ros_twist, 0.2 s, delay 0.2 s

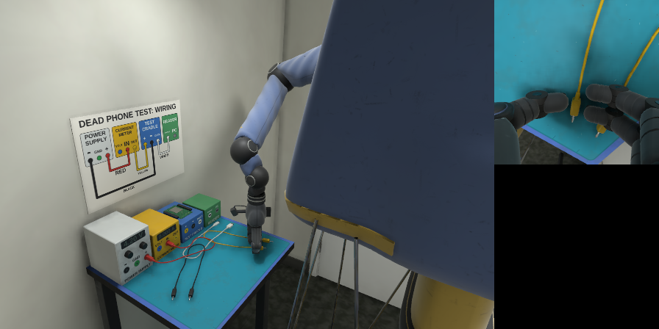R 416 -143 13, 0 0 -100, 59 -81 0, 20, tips 0 -22 159, 15 20 160, -15 20 160. Camera -67 614 660, 53 -77 -35, -82 -57 1

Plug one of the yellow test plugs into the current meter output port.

twist: {linear: {x: 0.001, y: 0.001, z: -0.014}, angular: {x: 0.00, y: 0.00, z: 0.00}}
gripper: {position: 0.020}
thumb: {thumb_x: 0.000, thumb_y: 0.000, thumb_z: 0.000}
index: {index_x: 0.000, index_y: 0.000, index_z: 0.000}
middle: {middle_x: 0.000, middle_y: 0.000, middle_z: 0.000}
